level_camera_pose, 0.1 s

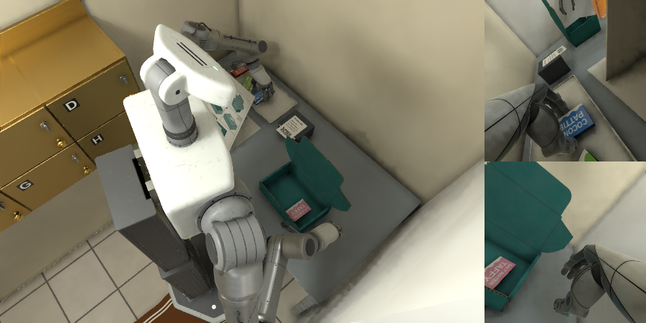R 257 1197 331, 12 99 7, 86 -14 49, 47, tips 13 19 134, 24 83 135, 6 83 135, -11 83 131. L 61 1324 1052, 0 100 0, -69 0 72, 45, tips 13 -19 134, 25 -80 136, 7 -80 135, -11 -81 131. Base. Camera 2146, -2 89 46, 100 2 0
R564799333512599507586486549047t500500500i500500500m500500500r500500500 L515831513500600500431500572045t500500500i500500500m500500500r500500500 B500500500

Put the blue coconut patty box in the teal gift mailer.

Rt500499500 L515824513500600500431500572031t501486498i499509498m500505499r500503499
